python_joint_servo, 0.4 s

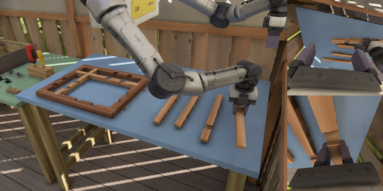R joints 43 11 -63 73 42 -89 -49, 524 -40 922, 0 0 -100, 98 17 0, 28. L joints 54 24 -41 88 52 -115 41, 583 188 1147, 0 0 -100, 0 -100 0, 94. Torso joints 531. Camera 559 -871 1465, -42 74 -52, 88 47 -5
right.servo_j([0.754, 0.197, -1.097, 1.282, 0.741, -1.549, -0.848])
right.gripper.move(0.028)
left.servo_j([0.936, 0.414, -0.722, 1.530, 0.904, -2.009, 0.707])
left.gripper.move(0.094)
torso.move(0.531)

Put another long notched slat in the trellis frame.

right.servo_j([0.703, 0.228, -1.094, 1.393, 0.714, -1.584, -0.738])
right.gripper.move(0.000)
